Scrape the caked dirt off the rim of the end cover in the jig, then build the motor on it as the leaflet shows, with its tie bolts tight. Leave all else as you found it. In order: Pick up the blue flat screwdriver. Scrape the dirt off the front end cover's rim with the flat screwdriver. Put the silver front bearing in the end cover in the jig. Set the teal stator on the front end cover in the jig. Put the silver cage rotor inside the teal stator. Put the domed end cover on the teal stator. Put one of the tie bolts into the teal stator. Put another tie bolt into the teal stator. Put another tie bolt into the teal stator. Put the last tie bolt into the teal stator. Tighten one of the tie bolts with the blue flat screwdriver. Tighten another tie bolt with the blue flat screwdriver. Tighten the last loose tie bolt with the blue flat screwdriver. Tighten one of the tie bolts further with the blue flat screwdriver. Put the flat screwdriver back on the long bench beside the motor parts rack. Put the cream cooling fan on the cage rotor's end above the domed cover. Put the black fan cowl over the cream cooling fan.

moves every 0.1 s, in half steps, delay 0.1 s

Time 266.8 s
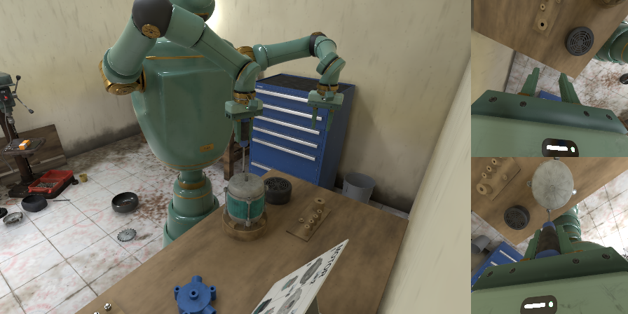C528 R508589456500600499424499434029e454501419 L579590484500600500409500541040e584525555

R495500496500384500500
R496500495500384500500
R498500496500382500500
R499500494500382500500
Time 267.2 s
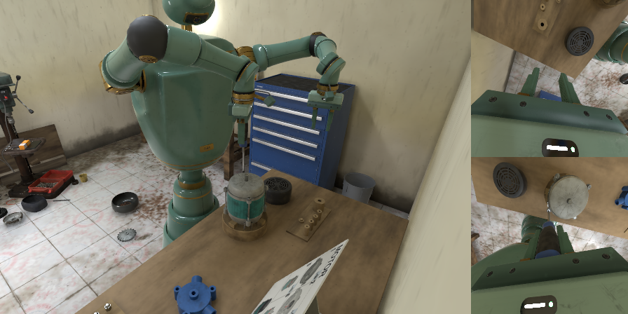C528 R507589455500600500505500400029e453513410 L579590484500600500409500541040e584525555

R502500494500384500500
R502500497498384499500
R502500497498384499500
R504500498499384502500
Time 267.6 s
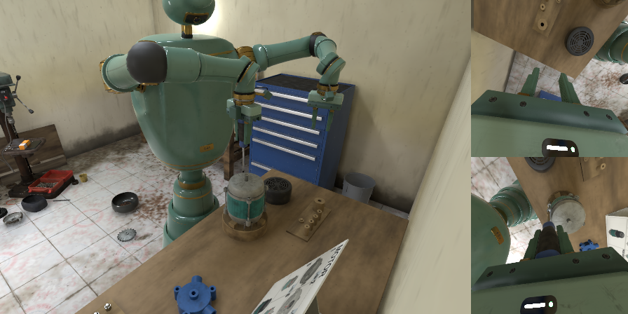C528 R507589454501600500581499441029e453524406 L579590484500600500409500541040e584525555

R506500499500384500500
R506500499500382500500
R506500499498382499500
R505500504498384499500e509556501
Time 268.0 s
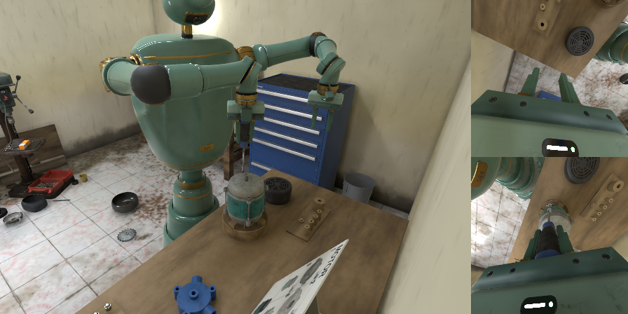C528 R508589453500600500597500526029e455535405 L579590483500600500409500541040e584525555

R505500504500382500500
R504498505500382500500
R503498507500382500500
R501500508500384500500e509552511
